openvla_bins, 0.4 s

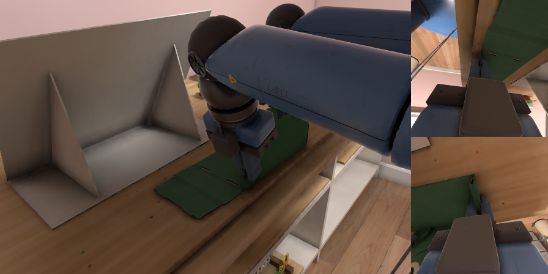R 166 -15 679, 7 87 49, 70 -40 60, 13. L 74 53 510, 26 71 66, -75 -29 60, 7. Base. Camera 333, -4 -89 -46

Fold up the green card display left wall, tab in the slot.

127 123 124 122 125 134 25 128 128 128 128 128 128 1 128 128 128
